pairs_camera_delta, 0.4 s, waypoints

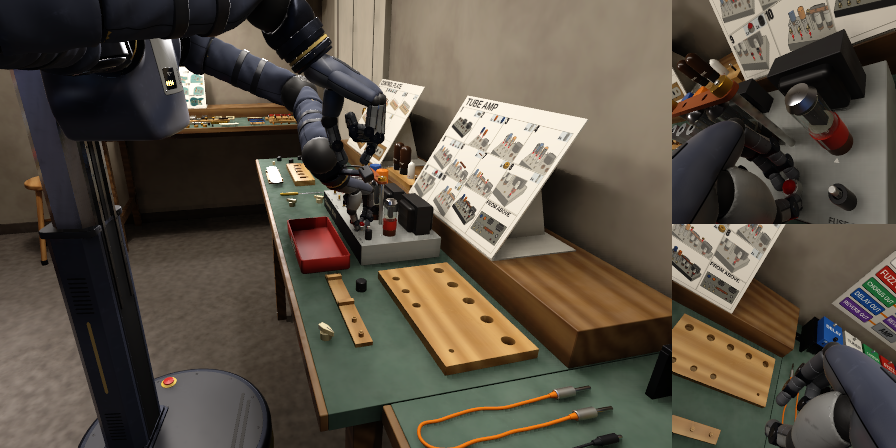R 25 -96 595, 0 92 38, 100 -2 5, 6, tips 15 32 124, 15 62 125, 6 43 74, -10 40 66, -21 39 60. L 59 -1 996, 7 89 46, -63 39 -67, 10, tips 15 -33 124, 24 -59 126, 6 -57 124, -10 -40 61, -21 -40 55. Base. Camera 450, 0 -92 -38

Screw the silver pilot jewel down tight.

R: position x=+0 y=+0 z=+0 grip=+1 thumb thumb_x=+0 thumb_y=+0 thumb_z=+0 index index_x=+0 index_y=+0 index_z=+0 middle middle_x=+0 middle_y=+0 middle_z=+0 ring ring_x=+0 ring_y=+0 ring_z=+0 little little_x=+0 little_y=+0 little_z=+0 | L: position x=-1 y=+0 z=+0 rotation rx=+0.0 ry=+15.7 rz=+6.5 grip=+2 thumb thumb_x=+0 thumb_y=+2 thumb_z=+0 index index_x=+0 index_y=-2 index_z=+0 middle middle_x=+0 middle_y=-2 middle_z=+0 ring ring_x=+0 ring_y=+0 ring_z=+1 little little_x=+0 little_y=+0 little_z=-1 | base forward=+0 left=+0 turn_left=+0.0
